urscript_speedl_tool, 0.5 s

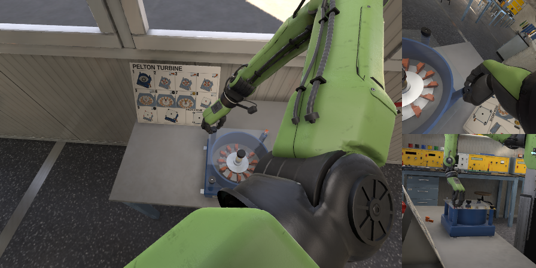R 56 579 397, 8 99 9, -94 10 -33, 18, tips 14 31 124, 24 64 126, 5 64 126, -10 43 56. Base. Head -37 57. Camera 757, 0 84 54, 100 0 0

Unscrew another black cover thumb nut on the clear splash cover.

speedl(in_tool([0.000, 0.000, 0.000, 0.00, 0.00, 0.00]), a=5)
rq_move(185)
set_thumb([-0.002, -0.043, 0.013])
set_index([0.005, 0.034, 0.008])
set_middle([-0.001, 0.032, 0.009])
set_ring([0.000, 0.000, 0.000])
set_base([0.000, 0.000, 0.000])
set_head([0.00, 0.00])
